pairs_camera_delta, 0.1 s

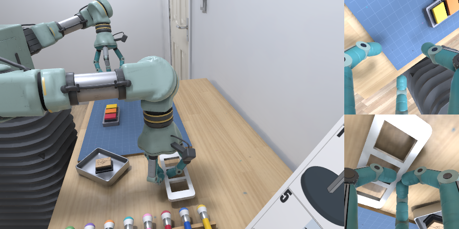R -22 146 553, 3 88 47, -98 11 -14, 6, tips 0 -17 133, 7 5 132, -6 5 133. L -251 -176 961, 12 98 15, 14 13 -98, 65, tips 0 40 147, 35 -20 146, -35 -20 147. Base. Camera 412, -3 -88 -47

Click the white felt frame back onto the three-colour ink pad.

R: position x=+0 y=-3 z=-2 rotation rx=+0.0 ry=-0.1 rz=+0.0 grip=-6 thumb thumb_x=+0 thumb_y=+4 thumb_z=-2 index index_x=-3 index_y=-3 index_z=-2 middle middle_x=+3 middle_y=-3 middle_z=-3 | L: position x=+0 y=+0 z=+0 rotation rx=+0.1 ry=+0.0 rz=+0.0 grip=+1 thumb thumb_x=+0 thumb_y=+0 thumb_z=+0 index index_x=+0 index_y=+0 index_z=+0 middle middle_x=+0 middle_y=+0 middle_z=+0 | base forward=+0 left=+0 turn_left=+0.0
